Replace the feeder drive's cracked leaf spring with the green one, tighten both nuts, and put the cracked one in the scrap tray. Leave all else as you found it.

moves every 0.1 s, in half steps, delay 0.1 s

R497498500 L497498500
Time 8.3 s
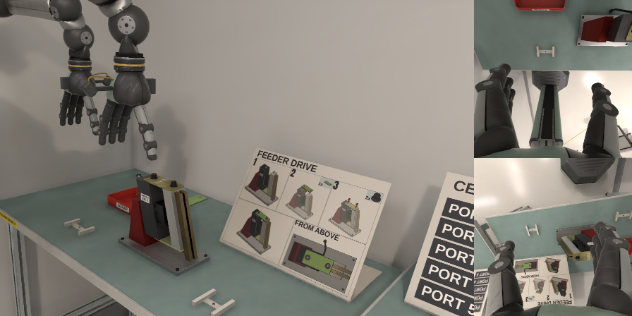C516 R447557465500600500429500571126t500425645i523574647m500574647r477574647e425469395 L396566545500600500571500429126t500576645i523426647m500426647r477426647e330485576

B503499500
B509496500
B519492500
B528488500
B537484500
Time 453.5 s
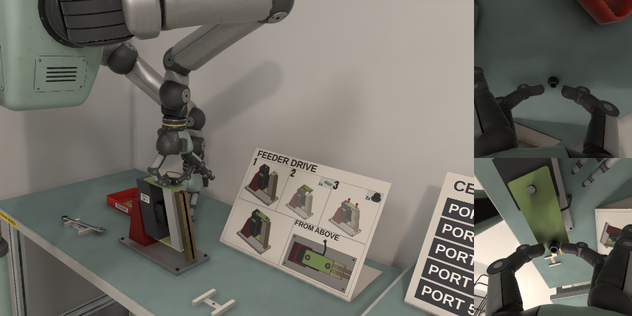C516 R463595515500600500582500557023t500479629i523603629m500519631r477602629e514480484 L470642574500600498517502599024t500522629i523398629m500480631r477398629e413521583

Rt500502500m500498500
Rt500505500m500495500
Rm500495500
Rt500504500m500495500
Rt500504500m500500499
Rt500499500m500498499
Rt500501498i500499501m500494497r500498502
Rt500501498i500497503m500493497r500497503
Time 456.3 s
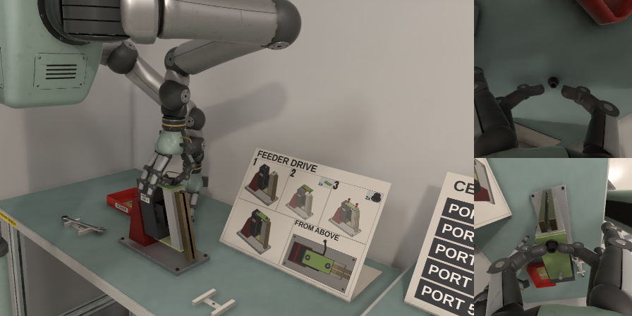C516 R463595515500600500418500442014t500482629i523582643m500514631r477579645e518493479 L470642574500600498517502599024t500522629i523398629m500480631r477398629e414521582

R498500496500558500500i500496502m500488494e499494502
R498500496500532500500 Le502500497
Re499492502
Rt500508496m500489494
hold
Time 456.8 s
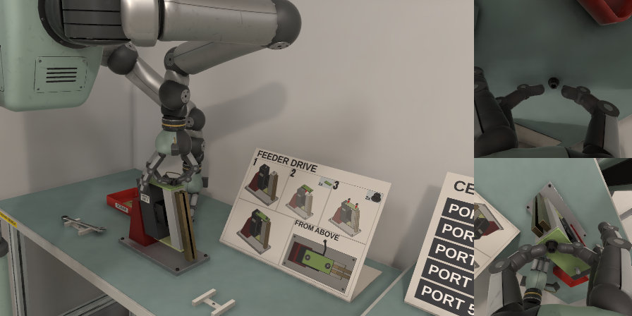C516 R463595515500600500403500476014t500482629i523578645m500514631r477578645e518493479 L470642574500600498517502599024t500522629i523398629m500480631r477398629e413522583

hold
Rt500507496m500490494
hold
hold
R498498499500500500500
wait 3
Rt500506497m500492496
Rt500502499m500497499
Rt500499500m500501500
hold
Rt500498500
Rm500502500
Rt500497500i500510495m500505500r500510495
Rt500498500i500514492r500514492
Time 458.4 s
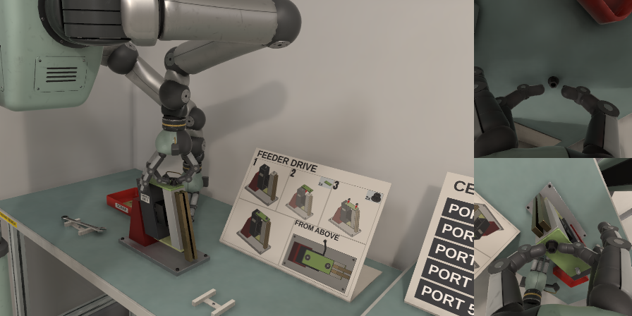C516 R463595515500600500403500476017t500480629i523577645m500515631r477578645e518492479 L470642574500600498517502599024t500522629i523398629m500480631r477398629e413521583

Rt500499500i500514492m500503500r500514492
Ri500513491r500513491
R498500499500498500500i500512491r500512491
R497500498500478500500i500510492r500510492
R498502496500454500500
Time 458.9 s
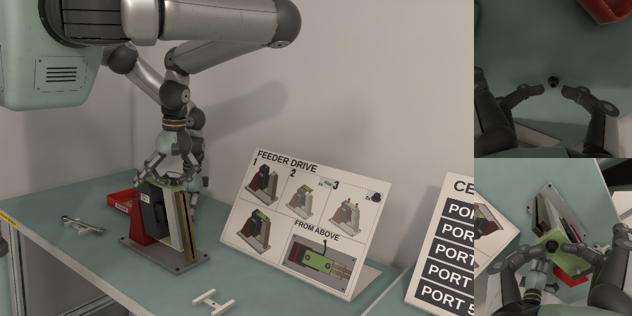C516 R463595515500600500403500475022t500479629i523596635m500519631r477596635e518492479 L470642574500600498517502599024t500522629i523398629m500480631r477398629e413521583

R497500498500428500500
R498498499500408500500i500502499
R498498499500398500500r500501499e495482509
R498500499501398498500 Le502502497
R498500499501400498500
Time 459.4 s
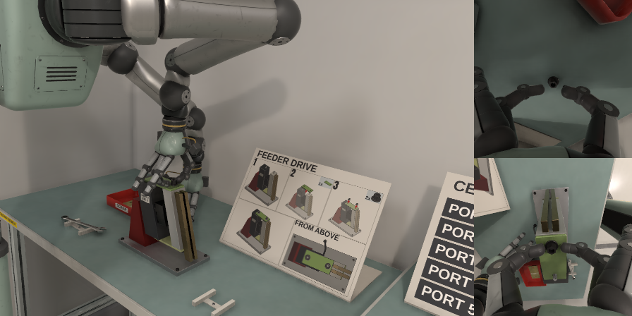C516 R463596515500600500442499418022t500479629i523603629m500519631r477602629e517490480 L470642574500600498517502599024t500522629i523398629m500480631r477398629e414521582

R497500498498398499500e495486506
R499494502500398500500 Le502500497
R498496499500400500500
R498498499500398500500
R497502498500396500500
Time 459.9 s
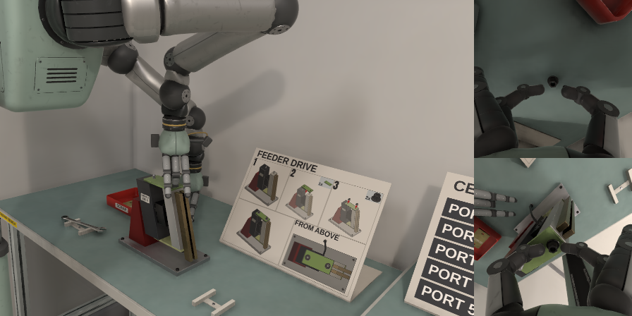C516 R463595515500600500532500405022t500479629i523603629m500519631r477602629e516485482 L470641574500600498517502599024t500522629i523398629m500480631r477398629e413521583

R497498500500398500500
R498498499500398500500e495482506
R500498500500398500500
R500498500500400500500
R498498499500398500500
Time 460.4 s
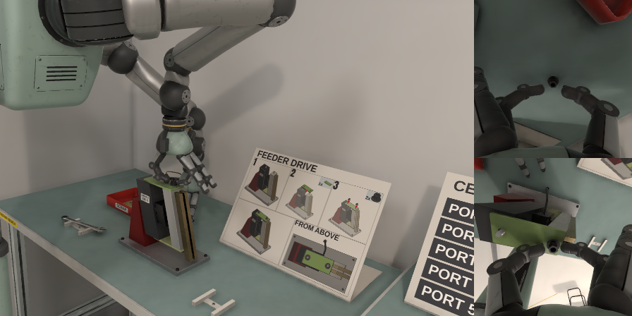C516 R463596515500600500596500472022t500479629i523603629m500519631r477602629e514482483 L470642574500600498517502599024t500522629i523398629m500480631r477398629e414521583

R498498499500400500500e492482507
R500498500500416500500
R499498502500434500500
R500500500500462500500
hold
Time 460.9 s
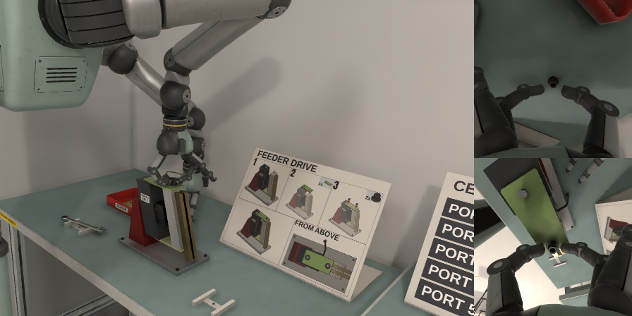C516 R463596515500600500586500552022t500479629i523603629m500519631r477602629e513478485 L470642574500600498517502599024t500522629i523398629m500480631r477398629e413521583

R498498499
hold
Rt500502500m500498500
Rt500505500m500495500
Rt500505500
Rt500505500m500495500
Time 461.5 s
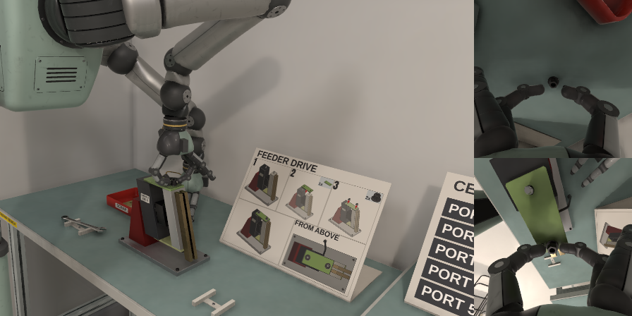C516 R464596515500600500582500557017t500481629i523603629m500516631r477602629e513478485 L470642574500600498517502599024t500522629i523398629m500480631r477398629e413521583

Rt500500499m500499499
Rt500502498i500498501m500495497r500498502
R498500499500502500500i500497502r500497503
R498500499500522500500t500503498i500496504m500494498r500496503
R498498499500546500500t500504498i500496504m500494497r500495504
R497498500500572500500i500495504m500493497r500494505
